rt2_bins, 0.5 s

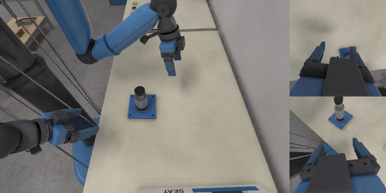R 237 24 172, 4 70 -71, 100 -5 0, 94. L 346 396 204, 23 8 -97, 34 -94 1, 80. Base. Camera 558 10 634, -40 39 -83, 76 64 -7

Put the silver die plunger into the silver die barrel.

0 128 128 128 128 128 128 0 130 132 129 130 127 128 39 128 128 128
